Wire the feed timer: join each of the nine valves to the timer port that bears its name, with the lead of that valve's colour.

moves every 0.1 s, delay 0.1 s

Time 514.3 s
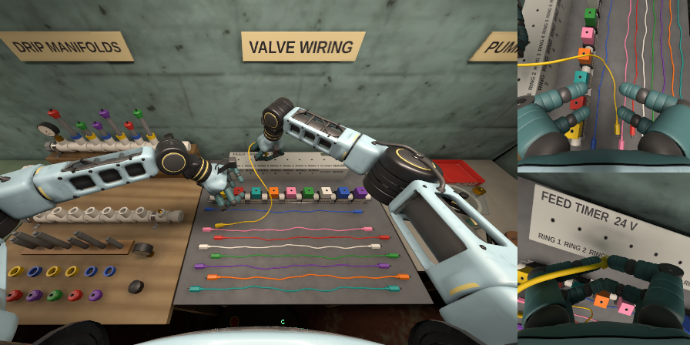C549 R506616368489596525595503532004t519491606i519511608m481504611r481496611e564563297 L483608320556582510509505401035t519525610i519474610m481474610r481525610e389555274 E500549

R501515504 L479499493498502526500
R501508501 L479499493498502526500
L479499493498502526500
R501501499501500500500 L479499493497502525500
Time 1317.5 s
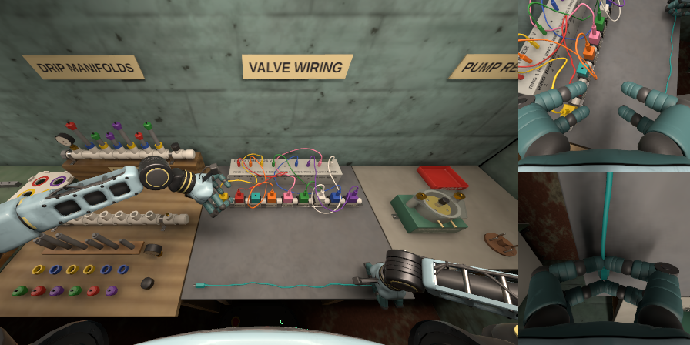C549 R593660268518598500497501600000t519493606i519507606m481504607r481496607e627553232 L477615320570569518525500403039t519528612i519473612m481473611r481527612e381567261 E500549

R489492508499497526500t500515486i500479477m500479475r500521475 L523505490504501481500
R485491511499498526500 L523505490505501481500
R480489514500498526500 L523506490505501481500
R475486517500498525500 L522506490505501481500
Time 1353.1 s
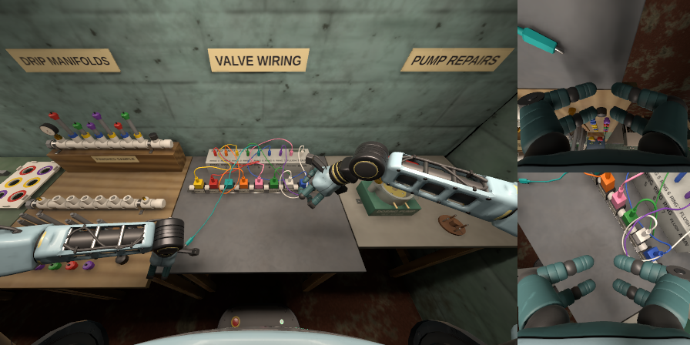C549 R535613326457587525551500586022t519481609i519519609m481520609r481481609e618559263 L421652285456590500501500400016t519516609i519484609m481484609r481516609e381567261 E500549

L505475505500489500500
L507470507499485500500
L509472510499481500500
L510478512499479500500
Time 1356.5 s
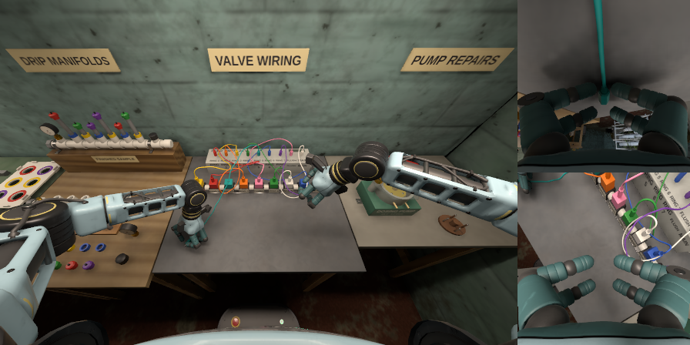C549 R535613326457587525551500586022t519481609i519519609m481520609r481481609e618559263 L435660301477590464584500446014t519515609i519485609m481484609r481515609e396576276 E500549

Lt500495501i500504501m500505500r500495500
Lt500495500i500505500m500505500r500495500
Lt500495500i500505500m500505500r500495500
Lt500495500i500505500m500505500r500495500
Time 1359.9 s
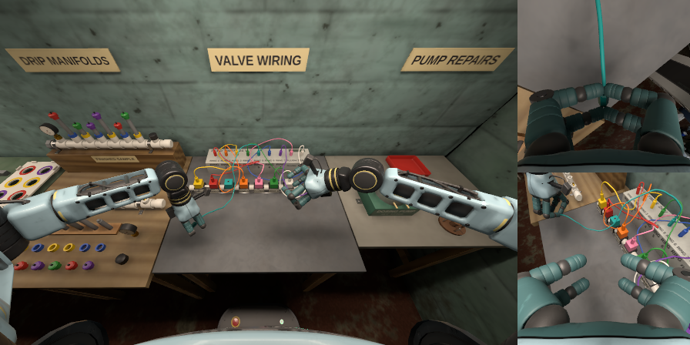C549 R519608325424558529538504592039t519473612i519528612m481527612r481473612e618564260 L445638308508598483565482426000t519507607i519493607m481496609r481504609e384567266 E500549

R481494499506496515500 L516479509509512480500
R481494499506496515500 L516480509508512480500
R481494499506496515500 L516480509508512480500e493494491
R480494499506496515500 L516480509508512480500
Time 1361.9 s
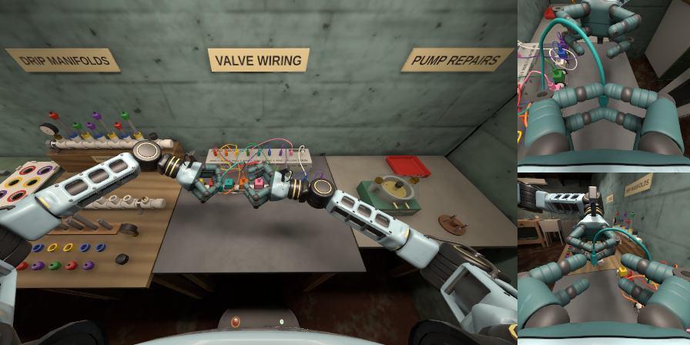C549 R487600325402500520520500598039t519473612i519528612m481527612r481473612e598596263 L472606324587547486486498401000t519507607i519493608m481495609r481504609e386573265 E500549

hold
hold
hold
hold
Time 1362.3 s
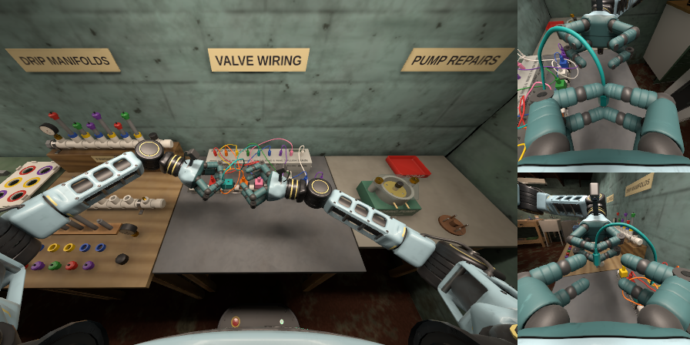C549 R486600325402500520520500598039t519473612i519528612m481527612r481473612e598596263 L473605324589544485484500401000t519507607i519493608m481495609r481504609e386573266 E500549

R495504499501500501500t500508497i500492497m500492497r500508497
R488508499501500503500t500506497i500491496m500491496r500509496
R478515499501500504500t500501498i500498498m500498498r500502498
R471520498501500505500t500503499i500496499m500497499r500503499
R467522498501500505500t500508496i500490494m500490494r500510494
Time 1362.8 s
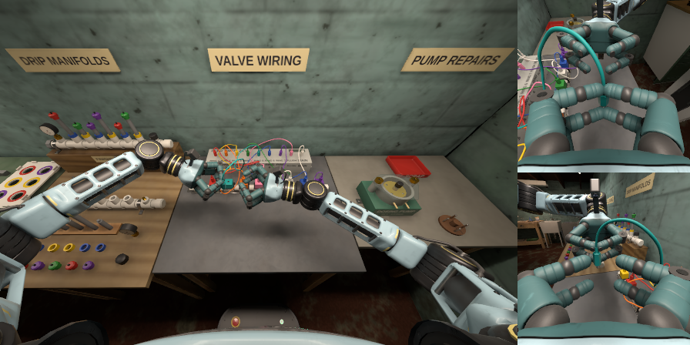C549 R482603325402497520520500598028t519477609i519522609m481521609r481478609e591601263 L473605324589544485484500401000t519507607i519493608m481495609r481504609e386573266 E500549

R467521497501500505500t500504500i500497500m500497500r500503500
R472516498t500505498i500492496m500492496r500508496
R477511498501500502500t500498502i500503503m500503503r500497503e477509503
R484506499i500503502m500503502r500497502
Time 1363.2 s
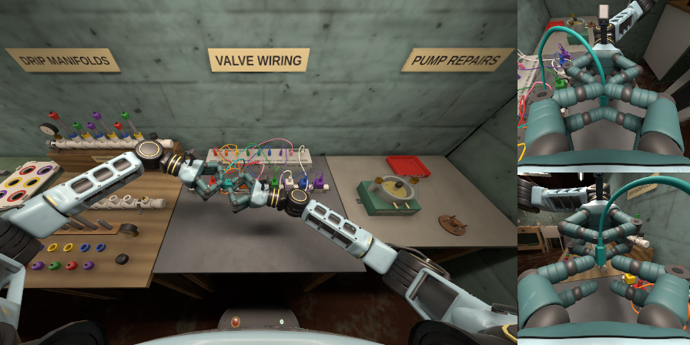C549 R472610325402492520520500598015t519483608i519515607m481515607r481485607e580607262 L473605324589544485484500401000t519507607i519493608m481495609r481504609e387573266 E500549

R490503499
R495501499
hold
hold
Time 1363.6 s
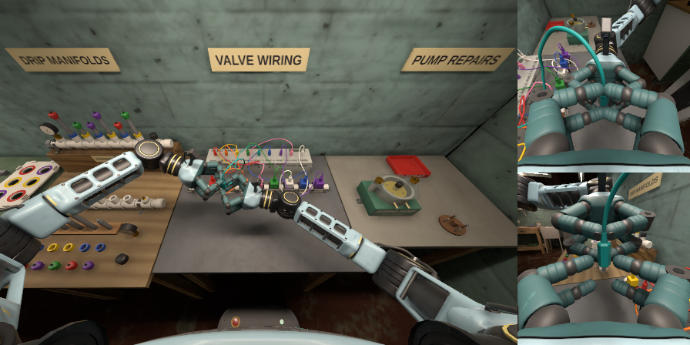C549 R468611325402491520520499598021t519481609i519518609m481518609r481481609e578608263 L473605324589544485484500401000t519507607i519493608m481495609r481504609e387573266 E500549

hold
Rt500505500i500495500m500495500r500505500
hold
Rt500505500i500495500m500495500r500505500
Rt500505500m500495500r500505500
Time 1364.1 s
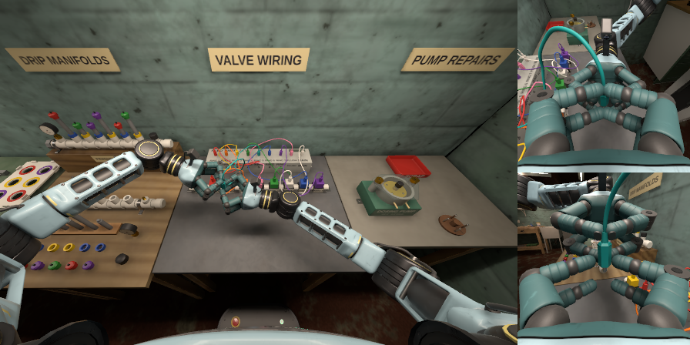C549 R468611325402491520520499598014t519485609i519515609m481515609r481485609e578608263 L473605324589544485484500401000t519507607i519493608m481495609r481504609e387573266 E500549

Rt500505500i500501500m500495500r500505500
Rt500499500m500495500r500505500
Rt500499499m500495500r500505500
Rm500495500r500505500
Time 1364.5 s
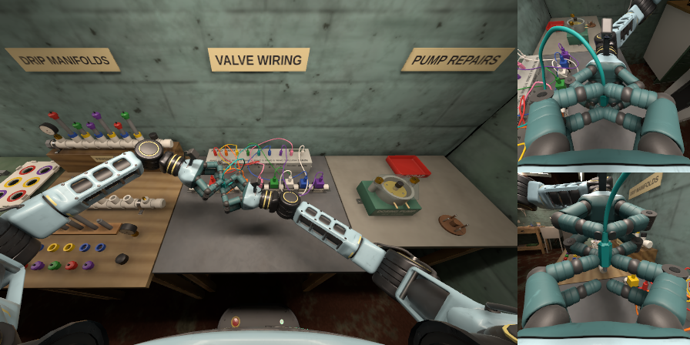C549 R468611325402491520520499598013t519487610i519516610m481510609r481490609e578608263 L473605324589544485484500401000t519507607i519493608m481495609r481504609e387573266 E500549

Rm500495500r500505500
Rt500504497i500493496m500496496r500504496
Rt500511492i500483487m500486487r500514487
Rt500516485i500476476m500480475r500520475
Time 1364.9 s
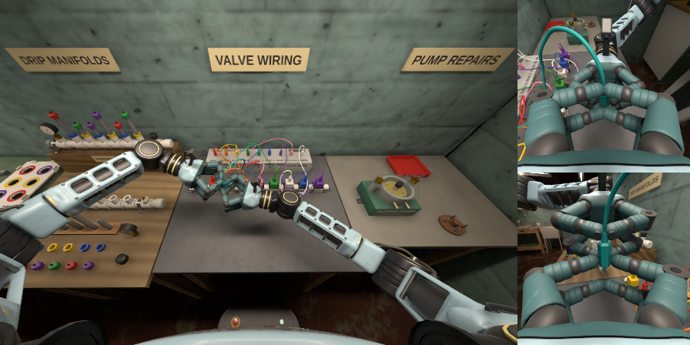C549 R468611325402491520520499598010t519488608i519514609m481506609r481494609e578608263 L473605324589544485484500401000t519507607i519493608m481495609r481504609e387573266 E500549

Ri500478478m500480477r500520477
Rt500513490i500481483m500481479r500519479
Rm500481480r500519480
Rt500514489i500480482m500480479r500520479
Ri500480480m500480478r500520478
R501500499500500498500
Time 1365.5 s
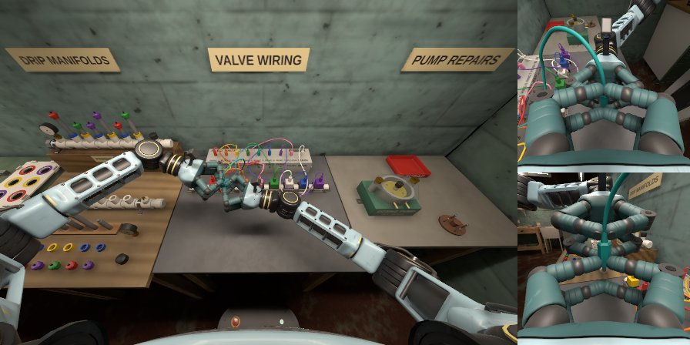C549 R468611325402491520520499598003t519491606i519511606m481504606r481495606e578608263 L473605324589544485484500401000t519507607i519493608m481495609r481504609e386573266 E500549

R501500499499500497500t500515487i500479479m500479477r500521477
R502500499499500496500
R503500499499500495500 Lt500487488i500519481m500521477r500479477
R503499499499500494500
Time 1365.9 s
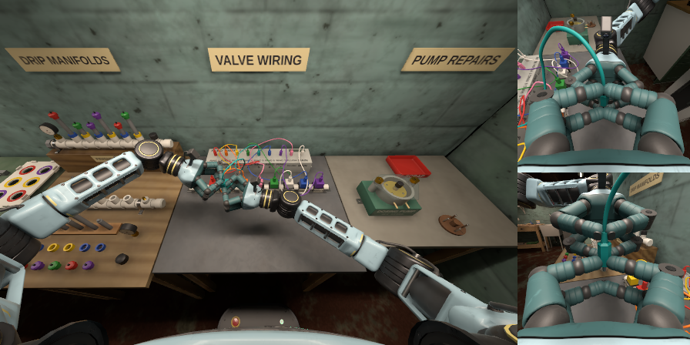C549 R468611325402495520520500598003t519491606i519511606m481504607r481496607e580606265 L473605324589544485484500401000t519507607i519493608m481495609r481504609e387573266 E500549

R503499499499500494500 Lt500489490i500517484m500519481r500481480
Lt500491493i500513488m500516485r500484485
Lt500493495i500511491m500514488r500486488
hold
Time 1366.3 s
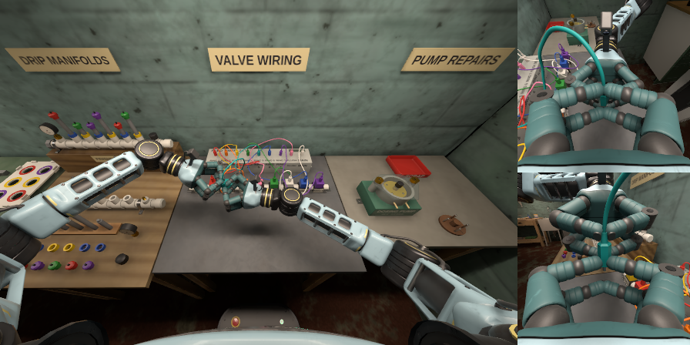C549 R469611325402500520520499598003t519491607i519511606m481504607r481496607e583603267 L473604324589543485484500401000t519507607i519493608m481495609r481505610e387573266 E500549

R501499499500500499500
hold
hold
hold
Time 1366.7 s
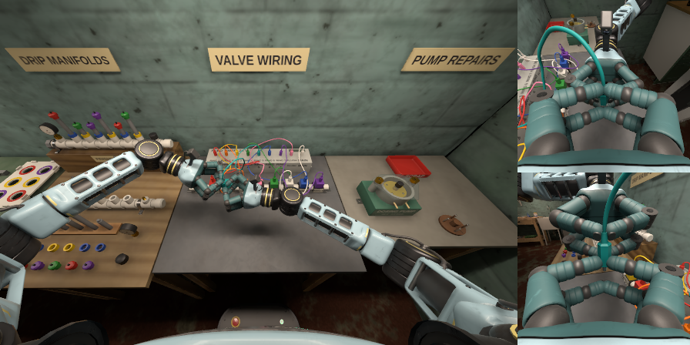C549 R469611325402501520520499598003t519491607i519511606m481504607r481496607e583603267 L473604324589544485484500401000t519507608i519493608m481495609r481505610e387573266 E500549

Lm500514488
Lt500497497i500506494m500508492r500492492
Lt500506500i500496499m500496497r500504497
Lt500512501i500489501m500487499r500513499
Lt500512502i500488502m500487500r500513500
Li500490502
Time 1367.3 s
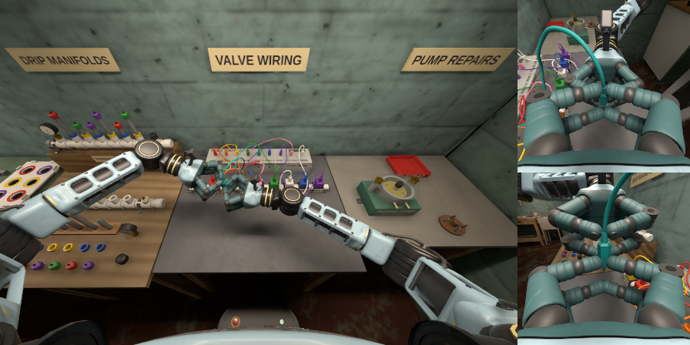C549 R469611325402501520520499598003t519491607i519511607m481504607r481496607e583603267 L473605324589544485484500401011t519514608i519487608m481489608r481511608e387573266 E500549

Lt500503501i500495501
Li500499500
Lr500501500
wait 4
L501500499
L501500499500501500500
Le501497503
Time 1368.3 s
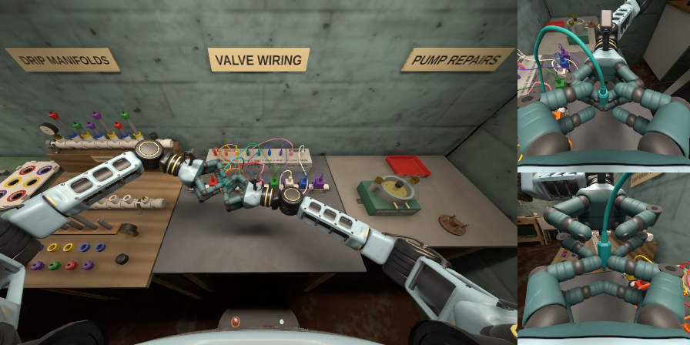C549 R469611325402501520520499598003t519491607i519511607m481504607r481496607e583602268 L473605324589544485484500401023t519519609i519481609m481481609r481519609e387573266 E500549

hold
L501499499500499502500
L500499499500497504500
L499499498500495510500
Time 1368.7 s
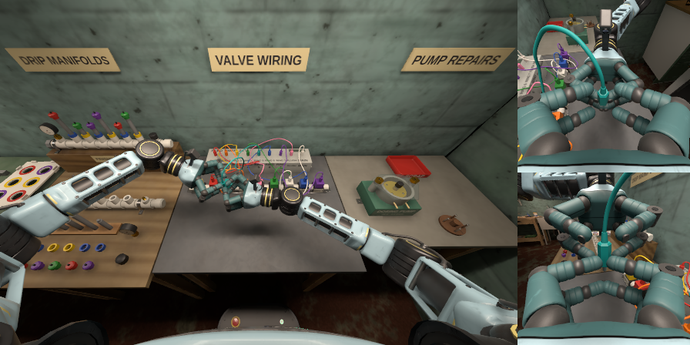C549 R469611325402501520520499598003t519491607i519511607m481504607r481496607e583602267 L473605324588544485483500401023t519519609i519481609m481481609r481519609e386572266 E500549

Rt500515485m500479476r500521476 L498499497499492515500
L498498498499490519500
L498499498499488521500
L498498498499488522500
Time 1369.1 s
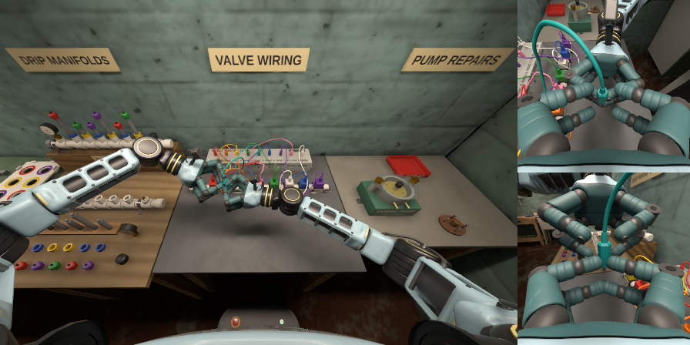C549 R469611325402501520520499598003t519491607i519511607m481504607r481496607e583603267 L472605324581558492492497400023t519519609i519481609m481481609r481519609e384567265 E500549

L498499498499488523500
L498498498499488523500
L498499498499488523500
L498499499499487523500
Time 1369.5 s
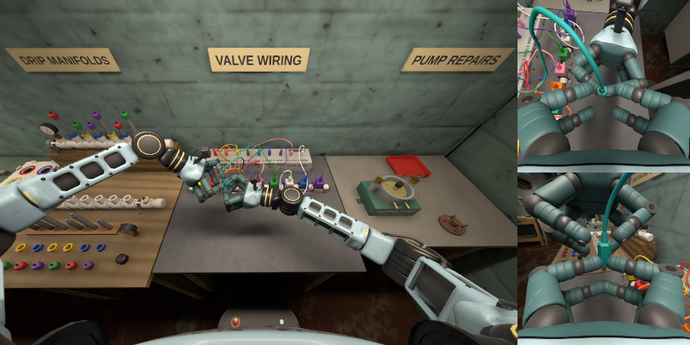C549 R469611325402501520520499598003t519491607i519511607m481504607r481496607e583603268 L471605324565576501507495400022t519519609i519481609m481481609r481519609e384563267 E500549

L498500498499487523500
L498501498499487523500
Ri500478480 L498502498499488523500
L499502498500490520500
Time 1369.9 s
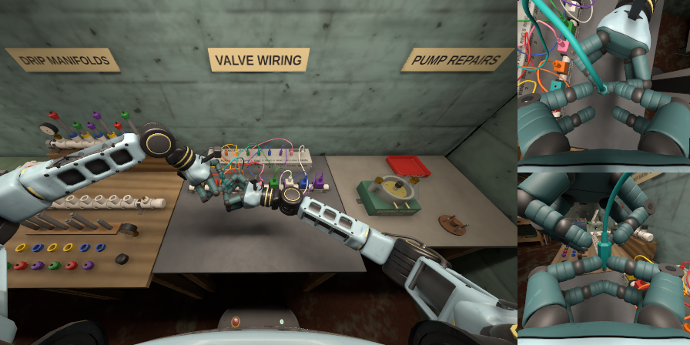C549 R469611325402501520520499598003t519491607i519511607m481504607r481496607e583603268 L470606324543590507521497402022t519519609i519481609m481481609r481519609e387559272 E500549

L499502498500492516500
hold
L500500499500497505500
L500500499
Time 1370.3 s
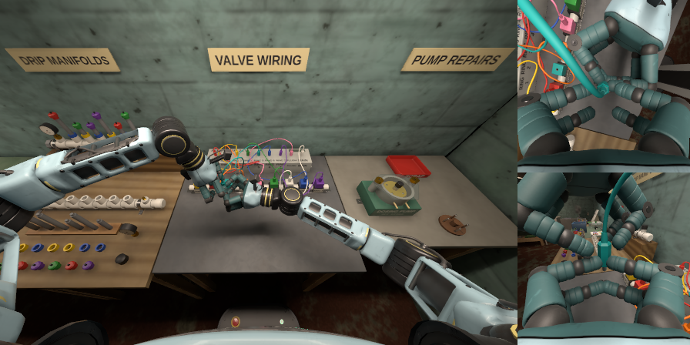C549 R469611325402501520520499598003t519491607i519510607m481504607r481496607e583602267 L469607323527596510530501405022t519519609i519481609m481481609r481519609e390558276 E500549

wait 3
Lt500499499
hold
L501500498
hold
hold
Lt500500501
hold
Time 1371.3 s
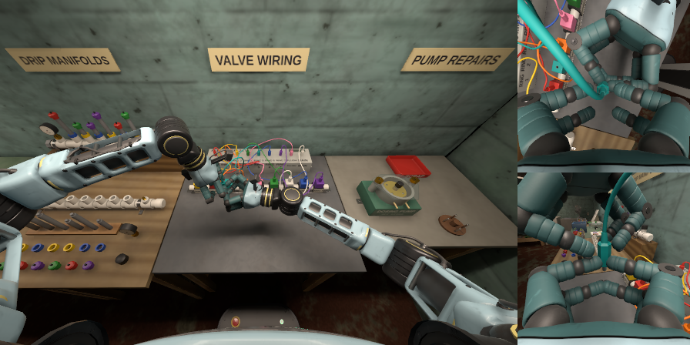C549 R469611325402501520520499598003t519491607i519510607m481504607r481496607e583603267 L469607323526596510530502405021t519518609i519481609m481481609r481519609e391558276 E500549

hold
L501499499500499499500t500501500
L500498500499499498500
L500498500499499498500
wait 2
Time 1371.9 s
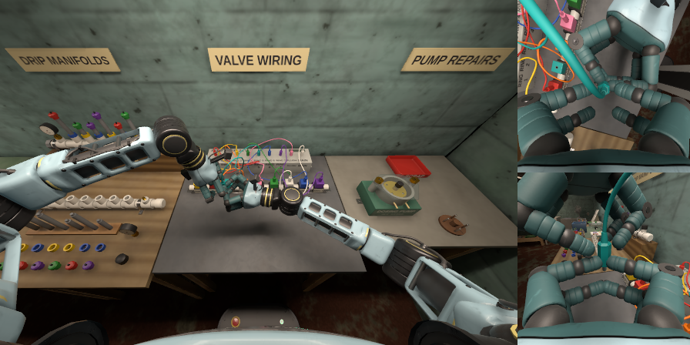C549 R469611325402501520520499598003t519491607i519510607m481504607r481496607e583603267 L469607324527596509531500405022t519519609i519481609m481481609r481519609e390558276 E500549

L501500499
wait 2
Lt500495500i500505500m500505500r500495500
hold
Lt500495500i500505500r500495500
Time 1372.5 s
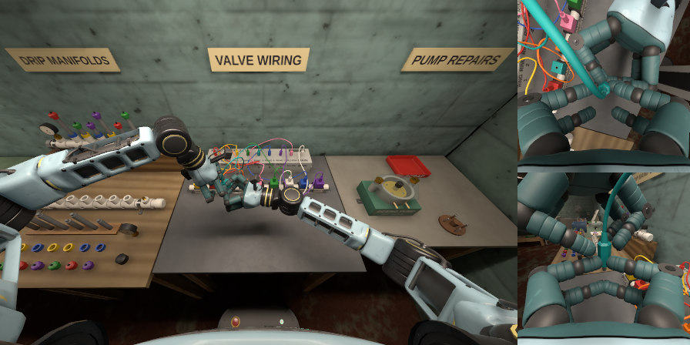C549 R469611325402501520520499598003t519491607i519510607m481504607r481496607e583602267 L469607324527596509531500405016t519516609i519484609m481484609r481516609e390558276 E500549

Lt500495500i500505500m500505500r500495500
Lt500495500i500505500m500505500r500495500
Lt501500500i500503500m500505500r500495500
Lt500501500i500499500m500505500r500495500
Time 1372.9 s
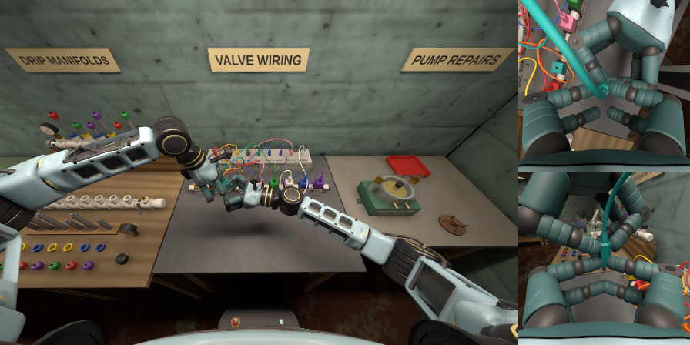C549 R469611325402501520520499598003t519491607i519510607m481504607r481496607e583602267 L469607324527596509531500405009t519513610i519487610m481489609r481511609e390558276 E500549

Lm500505500r500495500
Lm500505500r500495500
Lt500496497i500507496m500504497r500495496
Lt500489491i500517486m500513487r500486486
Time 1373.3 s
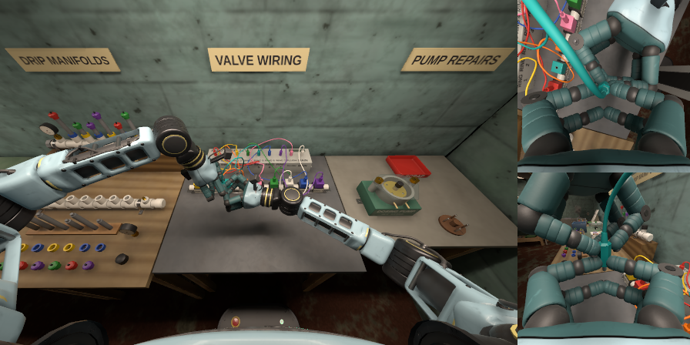C549 R469611325402501520520499598003t519491607i519510607m481504607r481496607e583603267 L469607324527596509531500405011t519513609i519486609m481494609r481506609e390558276 E500549

Lt500483485i500524476m500520476r500480476
Lt500483484i500524474m500521475r500479475
hold
Lm500520478
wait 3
Rt500515484i500479481
L500497498
hold
hold
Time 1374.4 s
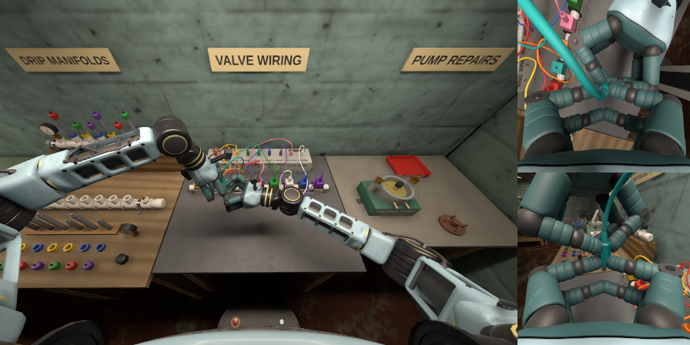C549 R469611325402501520520499598003t519491607i519510607m481504607r481496607e583602268 L469607324527596509531500405006t519511607i519489608m481496606r481504606e390558276 E500549

R501501499
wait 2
Rt500509492i500488491m500488489r500512489
Rt500499500i500499500m500501500r500501500
Rt500498500i500502500m500502500r500498500
Rt500496500i500504500m500504500r500496500
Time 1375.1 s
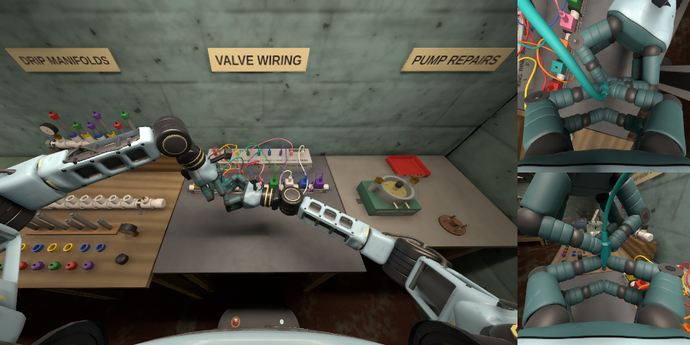C549 R469611325402501520520499598005t519490607i519511607m481506607r481495607e584602267 L469607324527596509531500405006t519511607i519489608m481496606r481504606e390558276 E500549

Rt500490500i500511500m500512500r500487500
Rt500481504i500518505m500518503r500481503
Rt500484504i500513503m500517503
Rt500492503i500507503m500511503r500489503
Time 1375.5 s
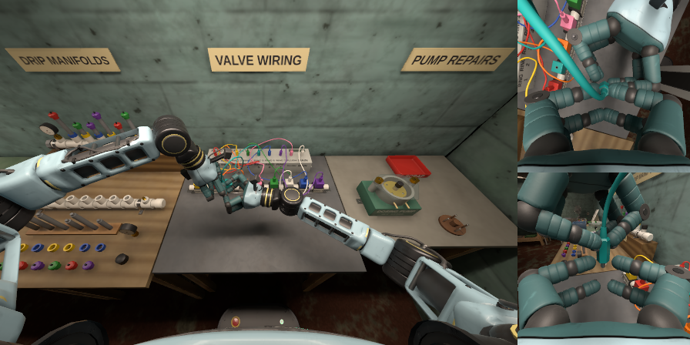C549 R469611325402501520520499598030t519477609i519523609m481518609r481481609e583603267 L469606323527596509531500405005t519511607i519489608m481496606r481504606e390558276 E500549

Rt500499501 Lt500484487
hold
hold
Rm500501500r500499500
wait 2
R502499498
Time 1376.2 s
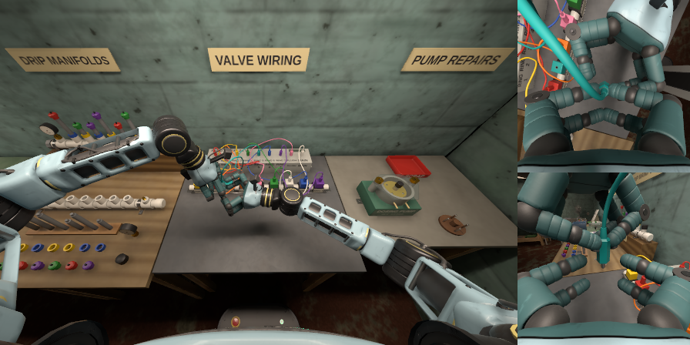C549 R469611325402501520520499598037t519473611i519527611m481527611r481473611e583603267 L469607323527596509531500405005t519511607i519489608m481496606r481504606e390558276 E500549

R505499498 L501499499
R511497498
R520494499
R530488501 L500499502500499500500e500495501
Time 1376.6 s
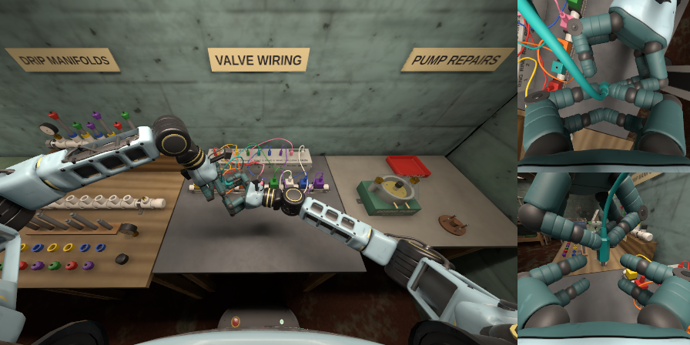C549 R472610325402501520520499598037t519473611i519527611m481527611r481473611e586602266 L469606323527596509531500405005t519511607i519489608m481496606r481504606e390558276 E500549

R539480504 L500498506500497500500e501496502
R545475506500500498500 L500498516500494500500
R548474506499500496500 L500497529500489500500
R546480503498500491500 L500496544500484500500
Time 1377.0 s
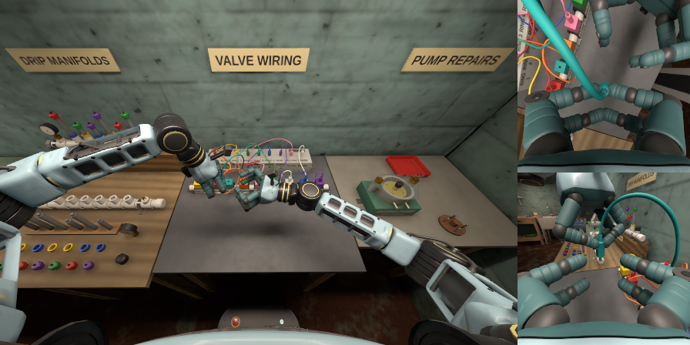C549 R485604327402503520520499598037t519473611i519527611m481527611r481473611e596596265 L469606328527596510537500407005t519511607i519489608m481496606r481504606e392557278 E500549

R543489500496501486500e540454503 L499495557500480500500
R539499497495501481500 L498494566500477501500i500523474
R537505495495501478500 L498494570500475501500
R537509494494501476500 L498497567501474501500
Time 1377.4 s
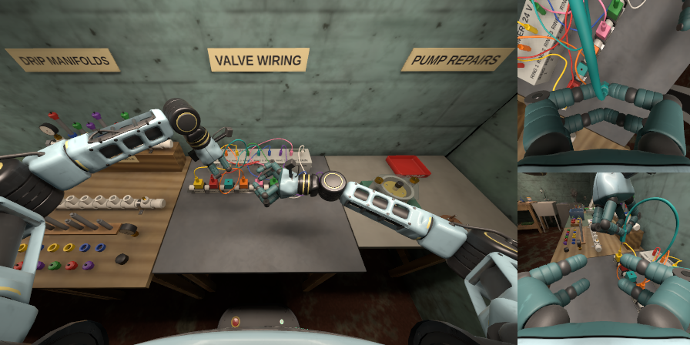C549 R498603326405522521521500598037t519473611i519527611m481527611r481473611e608581265 L468605348524596515557499418005t519511607i519489608m481496606r481504606e401557286 E500549

R536510494494501475500 L497502557501474501500e537496522
R536511494494502475500 L496512539501474501500e526499514
R535511494494502475500 L494525517501475501500
R535511494494502475500 L493537495501476500500
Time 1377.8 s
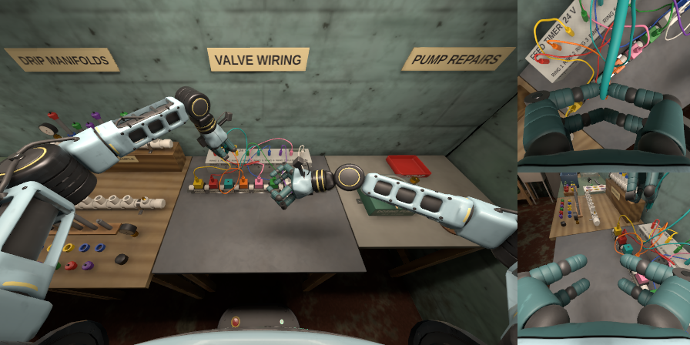C549 R510607324414548520523500597037t519473611i519527611m481527611r481473611e615567265 L467607363518596520578499437005t519511607i519489608m481496606r481504606e410556291 E500549

R534511494494502475500 L491548478501476500500
R533510494494501475500 L491552471501478500500
R531510494494501476500 L493553471500481500500
R527509495495501479500 L495550478500485500500
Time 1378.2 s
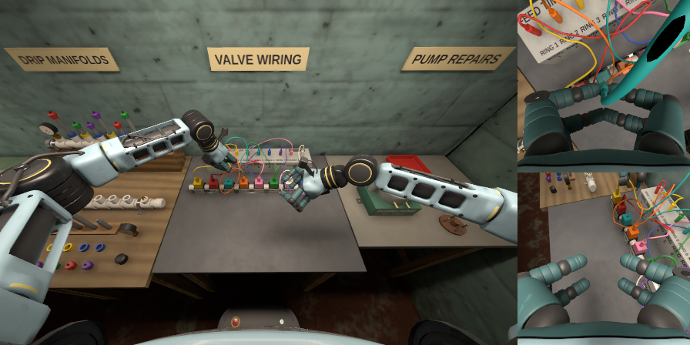C549 R521611323431570517525500597037t519473611i519527611m481527611r481473611e617561264 L464623356512596524591499459005t519511607i519489608m481496606r481504606e405562287 E500549

R522507496496501483500 L498544486500490500500e501516497
R515505498497501488500 L500536494
L501527498
L501517500500499500500t500484486
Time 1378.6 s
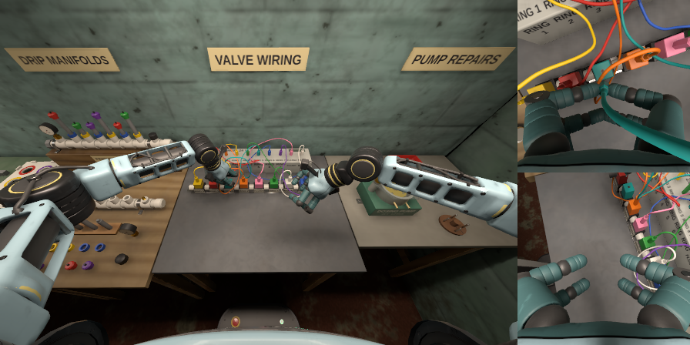C549 R527613322442580515526500597037t519473611i519527611m481527611r481473611e617559264 L464636353509596525594499467005t519511607i519489608m481496606r481504606e405567286 E500549

L500509500
hold
hold
hold
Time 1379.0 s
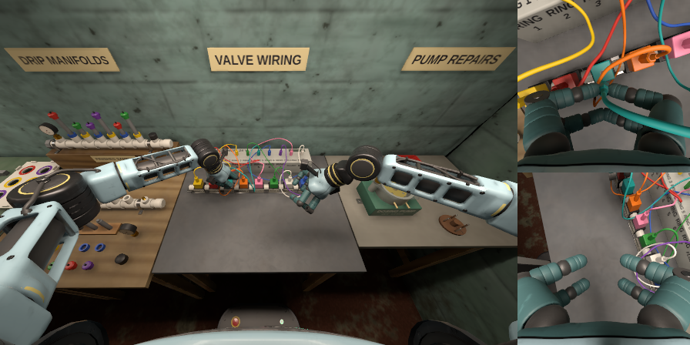C549 R527613322443581515526500597037t519473611i519527611m481527611r481473611e617559264 L464639354509596525595499467005t519511607i519489608m481496606r481504606e406568287 E500549

hold
hold
L499499499
R499500498
L499500499
hold
R499500499
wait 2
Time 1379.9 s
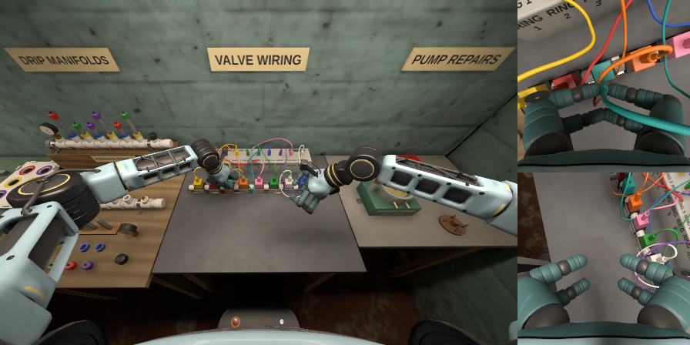C549 R527613322443581515526500597037t519473611i519527611m481527611r481473611e617559265 L464639354509596525595499467005t519511607i519489608m481496606r481504606e406568286 E500549

L499502500
L499504501500500501500
L499506504
L500506506
L502505508
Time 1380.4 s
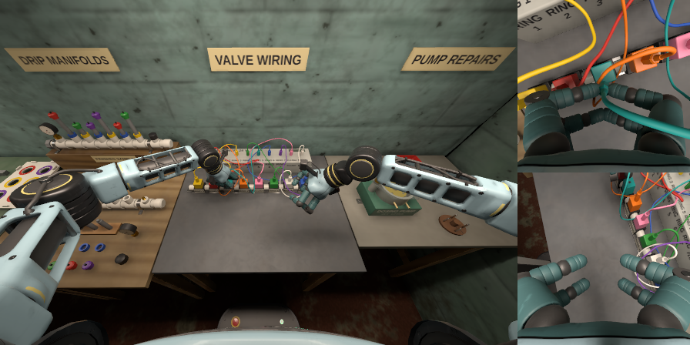C549 R527613322443581515526500597037t519473611i519527611m481527611r481473611e617559265 L463640355509596525595500467005t519511607i519489608m481496606r481504606e408569287 E500549

L503503509
L502503507
L502503503
L500506501
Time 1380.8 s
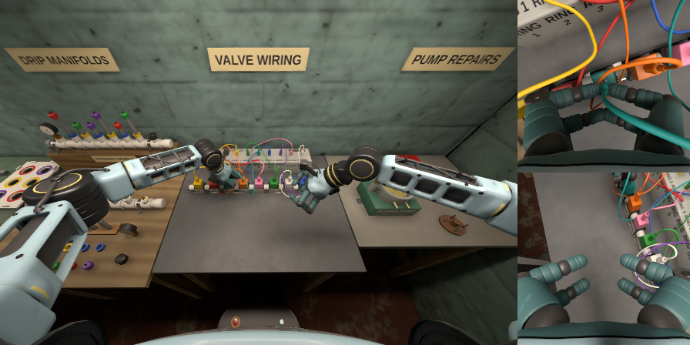C549 R527613322443581515526500597037t519473611i519527611m481527611r481473611e617559265 L464642357508596525595500467005t519511607i519489608m481496606r481504606e410570288 E500549

L500508500
L500508499
L500508499
hold
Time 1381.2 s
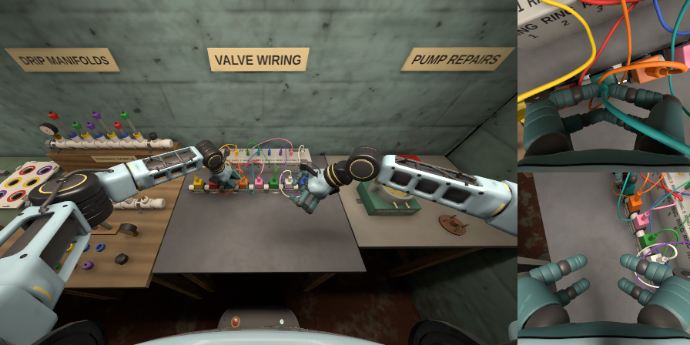C549 R527613322443581515526500597037t519473611i519527611m481527611r481473611e616559265 L464644358508596525595500467005t519511607i519489607m481496606r481504606e411571289 E500549

hold
hold
L499507499
L499510499
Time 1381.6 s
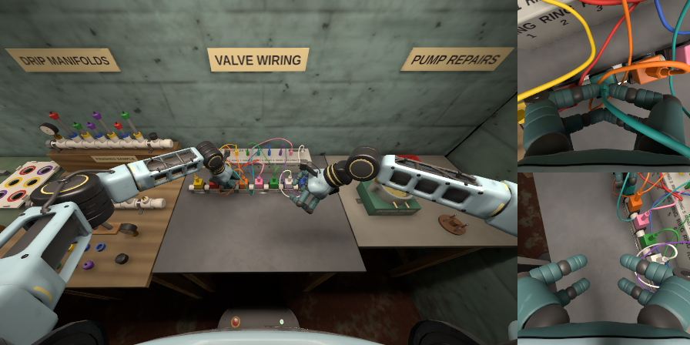C549 R527614322443581515526500597037t519473611i519527611m481527611r481473611e616559265 L465644358509596526595500467005t519511607i519490607m481496606r481504606e411571289 E500549

L499513499
L499515499
L499514499
L499514499i500523477
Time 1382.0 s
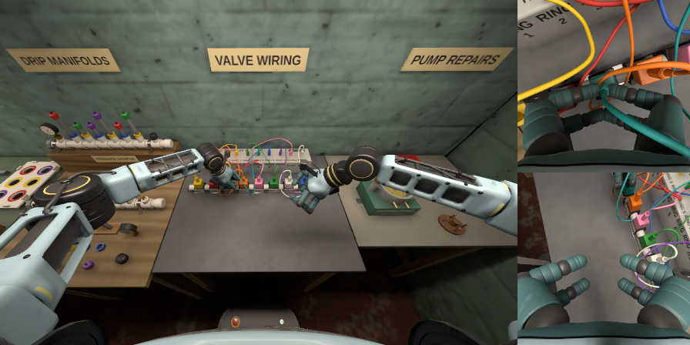C549 R527613322443581515526500597037t519473611i519527611m481527611r481473611e616559266 L465646359509596526595500467005t519511606i519489606m481496606r481504606e411572289 E500549

hold
L498512499
L498508499
L498504499
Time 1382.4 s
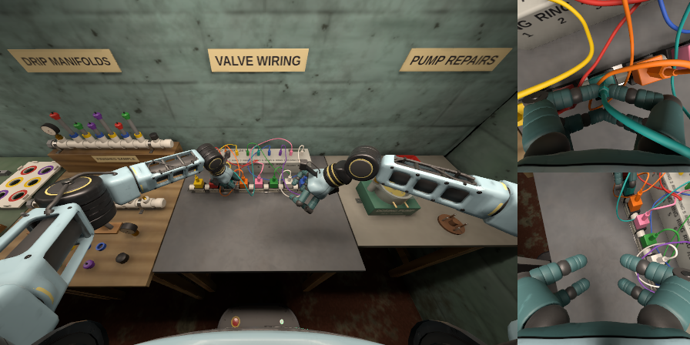C549 R527614323443581515526500597037t519473611i519527611m481527611r481473611e616559266 L465646359509596527594500467005t519510605i519489605m481496606r481504606e411572290 E500549

L498500499
L498498499
L499498499
L499498499
